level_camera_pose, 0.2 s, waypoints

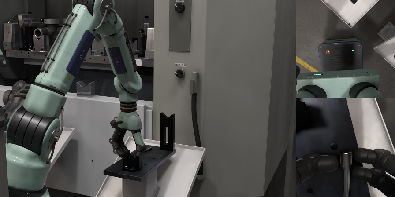R -69 549 1523, 0 100 0, -71 0 70, 21, tips 0 -22 159, 15 21 160, -15 21 160. L -589 198 1474, 0 100 0, 94 0 34, 152, tips 0 92 177, 15 -91 178, -15 -91 178. Camera 556, 0 21 98, 100 -1 0
R483637631500600500429500570021t500500500i500500500m500500500 L353549619500600500594500534152t500500500i500500500m500500500

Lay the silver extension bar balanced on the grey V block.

R483637631500600500429500570015t500501500i500495500m500495500
